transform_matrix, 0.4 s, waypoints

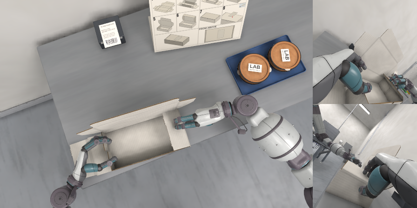R 758 -134 92, 10 69 -72, 10 71 69, 45, tips 21 26 153, 30 92 155, 6 90 154. L 755 189 88, 0 -98 -18, -99 2 -15, 54, tips 22 -21 154, 30 -95 154, 6 -96 155. Base. Camera 706 6 1079, 17 -6 -98, -33 -94 0
right matrix: -0.990 0.097 0.105 0.758 0.143 0.714 0.685 -0.134 -0.008 0.693 -0.721 0.092; gripper: 0.045; thumb: 0.021 0.026 0.153; index: 0.030 0.092 0.155; middle: 0.006 0.090 0.154
left matrix: -0.155 -0.988 0.003 0.755 -0.177 0.025 -0.984 0.189 0.972 -0.153 -0.179 0.088; gripper: 0.054; thumb: 0.022 -0.021 0.154; index: 0.030 -0.095 0.154; middle: 0.006 -0.096 0.155
base: 0.000 0.000 0.000

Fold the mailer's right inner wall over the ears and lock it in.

right matrix: -0.995 0.094 0.041 0.760 0.103 0.924 0.367 -0.119 -0.004 0.370 -0.929 0.082; gripper: 0.044; index: 0.030 0.090 0.154; middle: 0.006 0.090 0.155
left matrix: -0.143 -0.990 0.002 0.754 -0.165 0.022 -0.986 0.188 0.976 -0.142 -0.166 0.073; gripper: 0.061; thumb: 0.009 -0.015 0.152; middle: 0.003 -0.095 0.155
